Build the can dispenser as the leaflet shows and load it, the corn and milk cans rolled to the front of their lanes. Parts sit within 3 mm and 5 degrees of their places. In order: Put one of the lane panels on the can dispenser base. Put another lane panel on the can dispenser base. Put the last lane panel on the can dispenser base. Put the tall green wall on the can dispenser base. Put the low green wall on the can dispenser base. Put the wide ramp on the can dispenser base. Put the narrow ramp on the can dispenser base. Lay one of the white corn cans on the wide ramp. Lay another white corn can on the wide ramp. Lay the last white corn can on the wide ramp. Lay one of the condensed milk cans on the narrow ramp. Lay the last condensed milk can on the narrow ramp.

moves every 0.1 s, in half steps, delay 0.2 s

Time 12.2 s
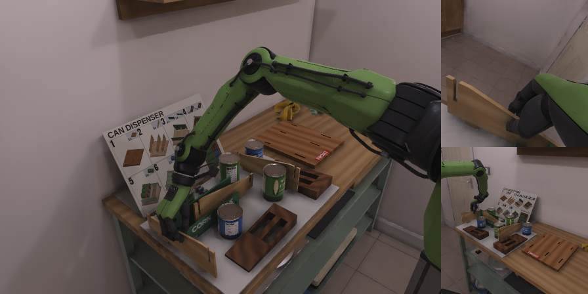C531 R467661405515598485431500427001t515539624i524554626m506554625r490539562e522562436

hold
Rr500498501
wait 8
R500498500
R500492500e500494500
R500480500e500482500
R500466500e500466500
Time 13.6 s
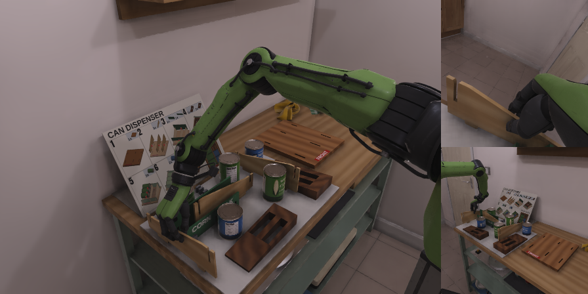C531 R467661405515598485432500427001t515539624i524554626m506554625r490535563e522561436

R500454500e500458500
R502444500e498454498
R502442500e498452498
R502446500e498454498
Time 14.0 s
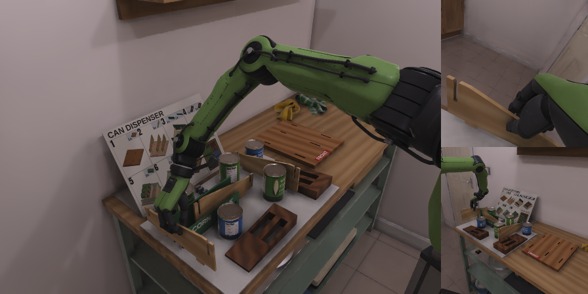C531 R467652405516598485432500427001t515539624i524554626m506554625r490535563e522553436

R504448499e500456500
R504450499e500456500
R504450499e500456500
R504452499e500456500
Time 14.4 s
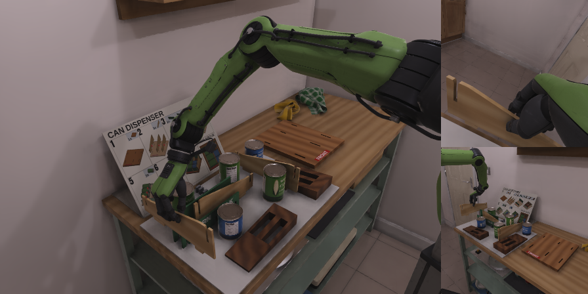C531 R467641405516597484432499427001t515539624i524554626m506554625r490535563e522542436

R504450499e500456500
R504452499e500456500
R504450499e500456500
R504452499e500456500
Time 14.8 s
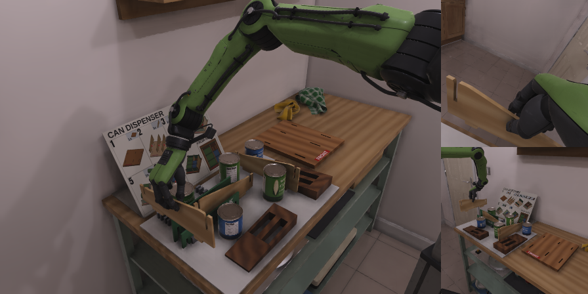C531 R467631405516598485432500427001t515539624i524554626m506554625r490535563e522532436

R504458499e502458502
R504470499e502466502
R502484500e502482502
hold
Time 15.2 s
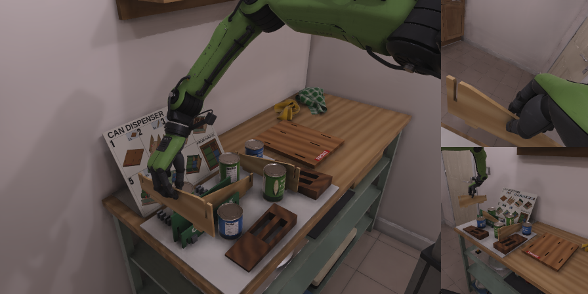C531 R467623405515598485432500427001t515539624i524554626m506554625r490535563e522523436

R498500500
hold
hold
R500498500
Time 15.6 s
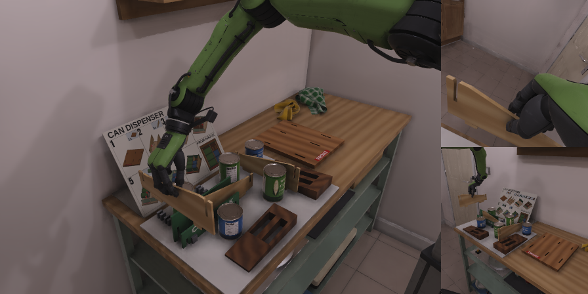C531 R467623405515598485431500427001t515539624i524554626m506554625r490535563e522523436

B500500497
B500500488
B500500476
R502500502 B500500464
R503500504 B500500454
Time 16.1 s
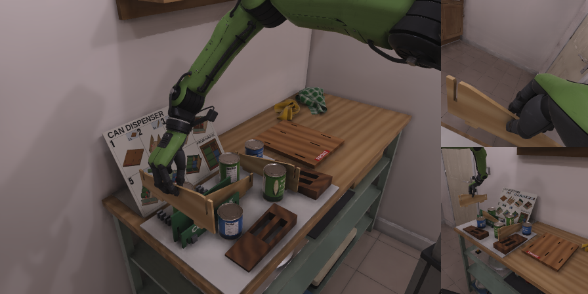C531 R468622408515598485430500429001t515539624i524554626m506554625r490535563e526523439

B500500445
B500500437
B500500431
R500498500500502500500 B500500426
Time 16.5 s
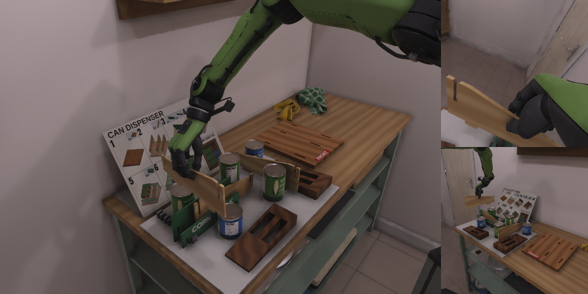C531 R480623428513598483420500439001t515539624i524554626m506554625r490535563e543523451

R502500502 B500500422
B500500420
R502498500 B500500420
B500500422
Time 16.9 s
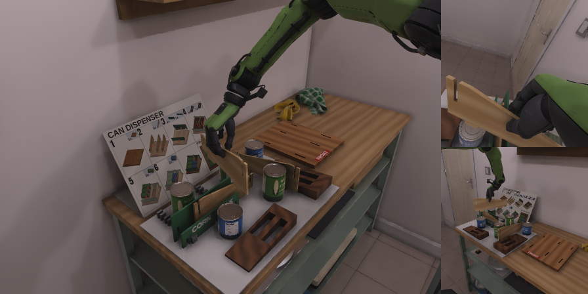C531 R503623454509598480409500459001t515539624i524554626m506554625r490535563e570523463

B500500425
B500500430
B500500436
B500500444
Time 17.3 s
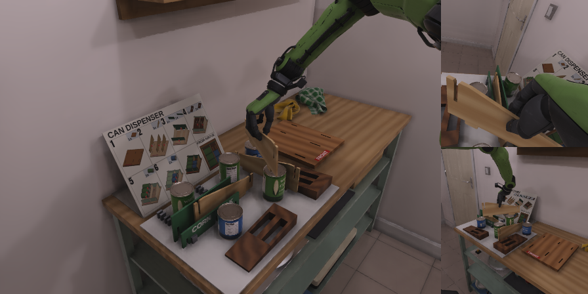C531 R529623473504598479402500479001t515539624i524554626m506554625r490535563e592523468

R498498498 B500500453
B500500464
B500500475
R497498496 B500500486
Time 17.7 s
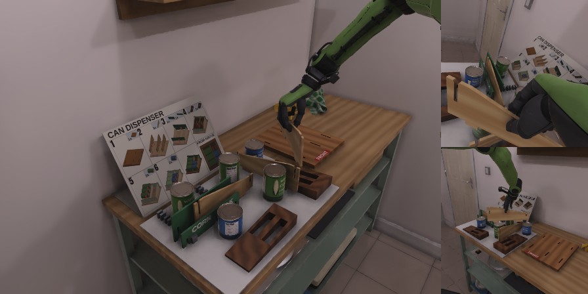C531 R555623486500598479400500497001t515539624i524554626m506554625r490535563e618523468

R495498497
R496500499500498500500
R498500498
hold
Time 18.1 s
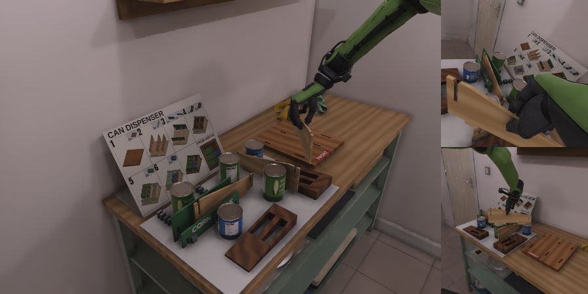C531 R561622487500598479400500501001t515539624i524554626m506554625r490535563e621523468

hold
hold
R498500513503512506500
R495502529506526509500
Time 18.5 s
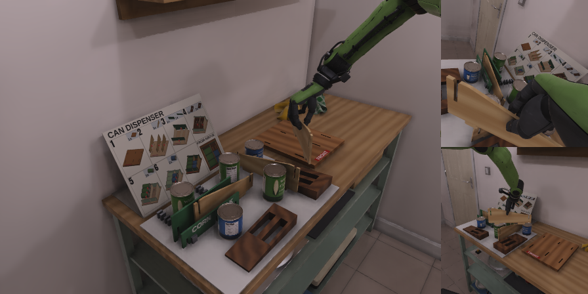C531 R560623487500598479400500500001t515539624i524554626m506554625r490535563e621523468

R494504544507538515500
R491504554509546517500
R492508558509550519500
R494510556509550519500
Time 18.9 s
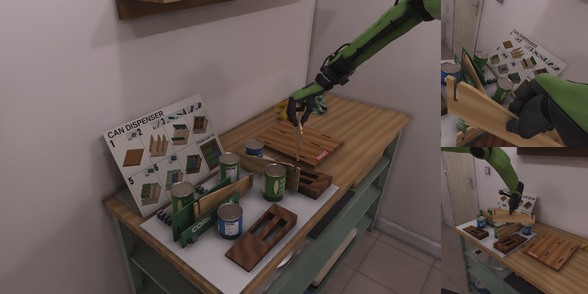C531 R558623496486598485404490525001t515539624i524554626m506554625r490535563e629529466

R493514554511552516500
R493516554511552516500
R495516554509552517500
R495516554509552515500
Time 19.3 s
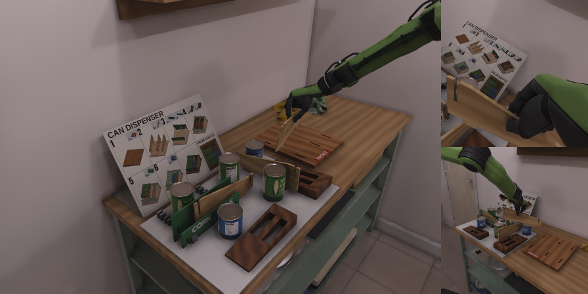C531 R557625508472596498419478554001t515539624i524554626m505554625r490535563e635538462

R491512552506554513500
R489510551506554511500
R486508549504554509500
R486506547501554508500
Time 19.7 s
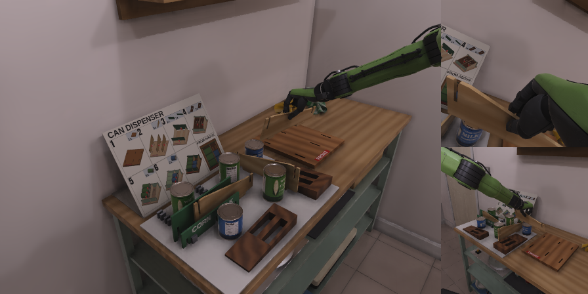C531 R556628521465592517452467581001t515539624i524554626m505554625r490535563e637558455

R488500547499554506500
R488496547497554505500
R490490546494554503500
R491484542491554504500
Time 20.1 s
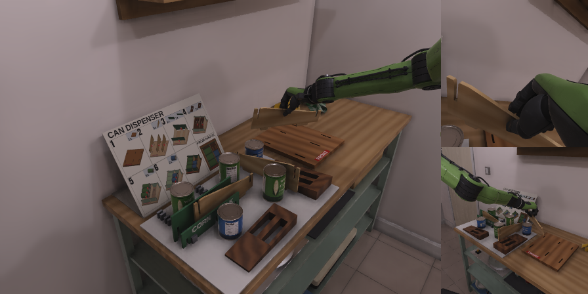C531 R555629532470591529489467594001t515539624i524554626m505554625r490535563e628570451

R497476537488552502500
R502472534486552502500
R505468528484552503500
R508464521482550503500
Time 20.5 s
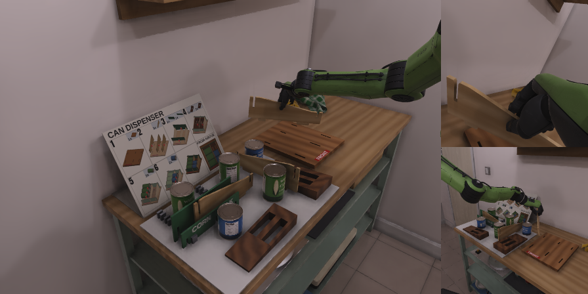C531 R554626539479593531522474594001t515539624i524554626m505554625r490535563e616575451

R509460517480550504500
R512458512480548504500
R511464502482538503500
R508474497486526502500
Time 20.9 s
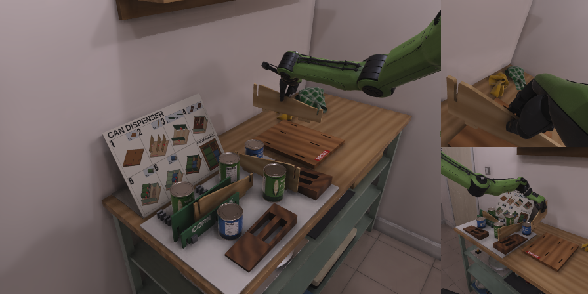C531 R556619544486596524556488582001t515539624i524554626m505554625r490535563e599572454

R506486497492514501500
hold
hold
hold
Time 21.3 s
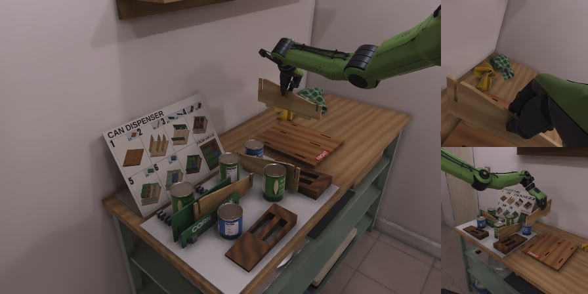C531 R558615543488598518569495572001t515539624i524554626m505554625r490535563e591566456

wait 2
R500498500
hold
R502498500
hold
R500498500
hold
R500490502
R501482506502500500500
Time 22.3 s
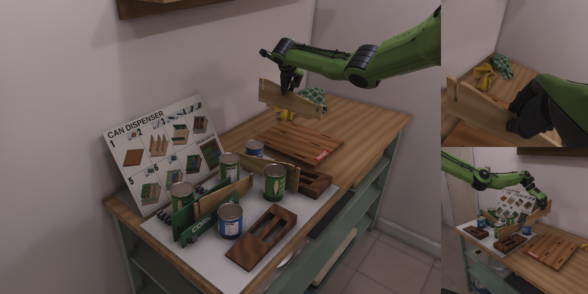C531 R558615543488598518569495572001t515539624i524554626m505554625r490535563e591566456

R501484506
hold
hold
hold
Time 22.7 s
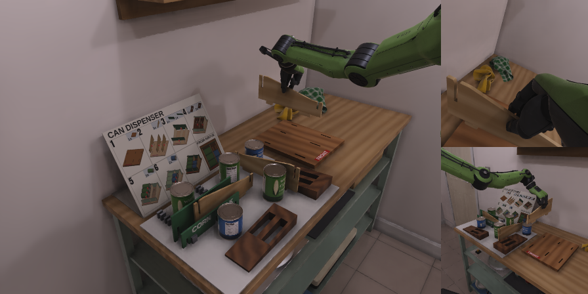C531 R558613545488598519569495572001t515539624i524554626m505554625r490535563e591566457

R500502498
R500510498e502512500
R500522500e500524500
R500534500e500536500
R500542500e500542500
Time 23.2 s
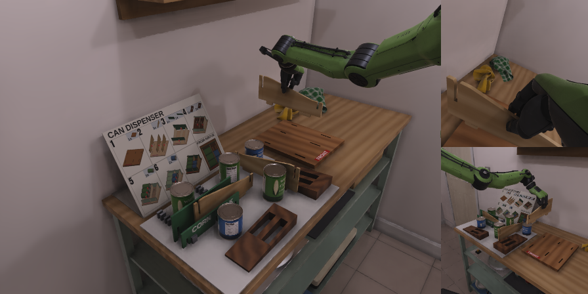C531 R558614544488598519569495572001t515539624i524554626m505554625r490535563e591566456

R500552500e500546498
R500554500e500546498
R498550498e500546498
R498544498e500546500
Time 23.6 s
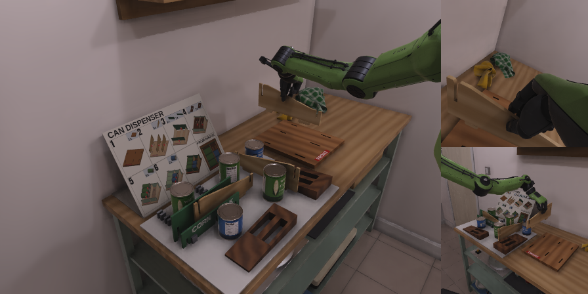C531 R558625544488598518569495572001t515539624i524554626m505554625r490535563e591578456

R500544500e500544500
R500544500e500544500
R500546500e500546500
R500544500e500544500
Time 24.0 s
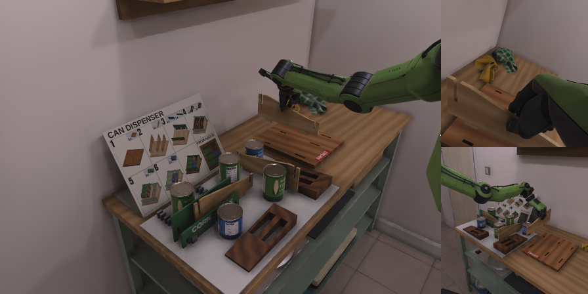C531 R558635544488598518569495572001t515539624i524554626m505554625r490535563e591588456

R500544500e500544500
R498542500e500544500
R498544498e500544500
R500544498e500546500
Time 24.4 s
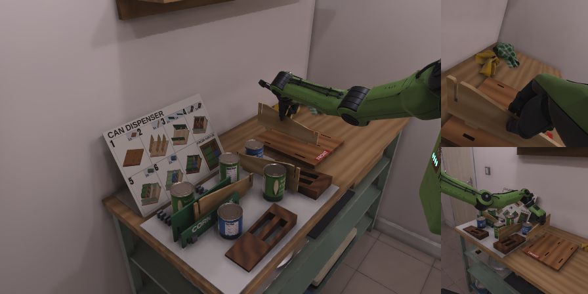C531 R558645544488598518569495572001t515539624i524554626m505554625r490535563e591598456

R500544500e500544500
R500536500e500542502
R500524500e500534502
R500512500e500520502
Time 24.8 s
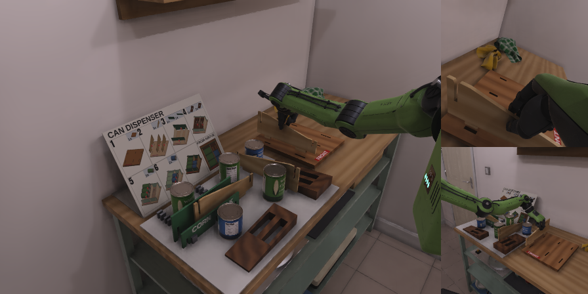C531 R558654544488598518569495572001t515539624i524554626m505554625r490535563e591608456

Re500506500
hold
hold
hold
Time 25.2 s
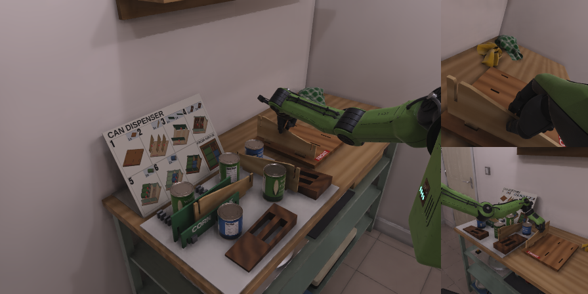C531 R558657545488598519569494572001t515539624i524554626m505554625r490535563e591610457

hold
R500498498
R499496496
R500496498
hold
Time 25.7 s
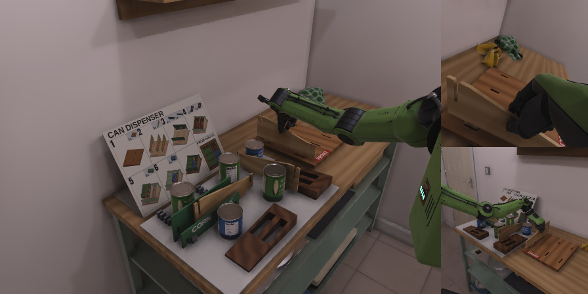C531 R558657544488598519569494572001t515539624i524554626m505554625r490535563e592610457

R500498500
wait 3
R500502500
R500504500
R500506498e500506500
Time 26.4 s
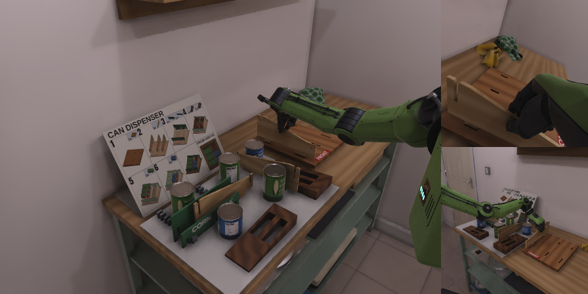C531 R558656544488598519569494572001t515539624i524554626m505554625r490535563e591610457

R500506498e500510500
R500508498e500512500
R500506500e500510500
R500508500e500508500
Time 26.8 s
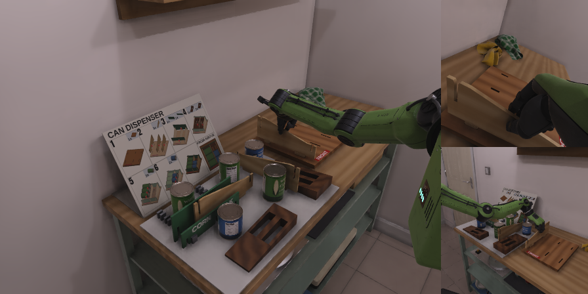C531 R558658544488598519569494572001t515539624i524554626m505554625r490535563e591611457

R500508500e500508500
R500508498e500510500
R500506498e500510500
R500506500e500508500
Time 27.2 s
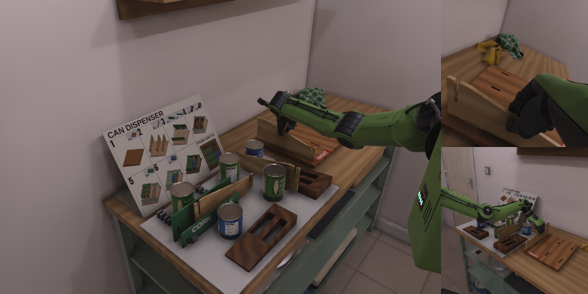C531 R558660544488598519569494572001t515539624i524554626m505554625r490535563e591613457

R500504500
R500502500
hold
R500502498
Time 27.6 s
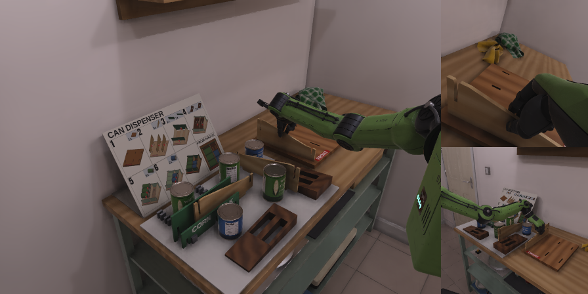C531 R558661544488598519569494572001t515539624i524554626m505554625r490535563e591614457

R500502498500502500500
hold
R500502500500500500500
hold
Rt501511496i499495498m500494497
Rt500501500i500499500m500499500
Rt500499500i500501500m500501500
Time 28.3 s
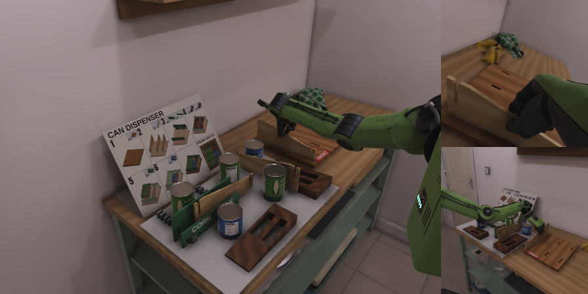C531 R558661544488597519569495572003t515537625i524555626m506555626r490535563e591614457

Rt500498500i500503500m500503500
Rt500497500i500504500m500504500
Rt500494500i500507500m500507500r500501501
Rm500505500r500503502
Rt500497500r500504502
Ri500501500r500503502
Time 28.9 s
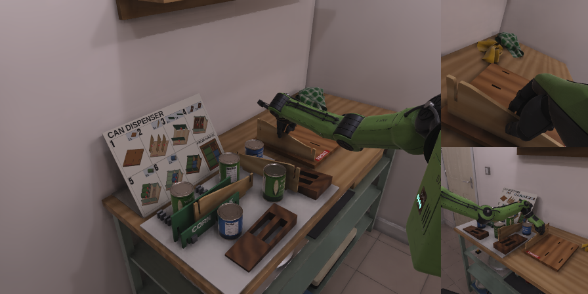C531 R558661544488598519569495572010t515534625i524559626m506559626r490535563e591615457

Rm501500500r500502502
hold
hold
hold
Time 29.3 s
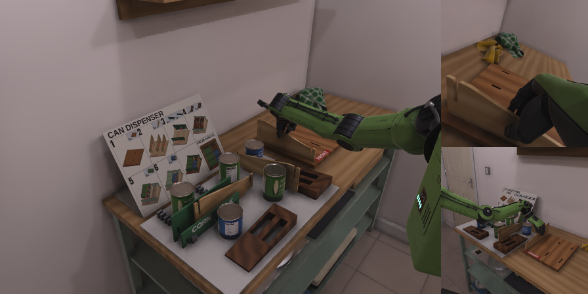C531 R558661544488597519569495572017t515531625i524563626m507562626r490540566e591615457

hold
R500496500
R500484498e500486500
R500468498e500468500
R500454498e500456500
R500448498e500454502
R500446500e500454502
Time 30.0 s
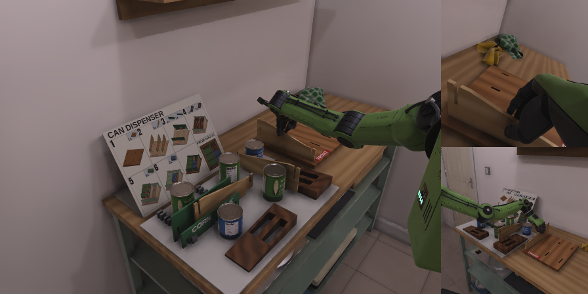C531 R558656544488597519569495572017t515531625i524563626m507562626r490540566e591609457

R500454500e500456500
R500468500e498460498
hold
hold
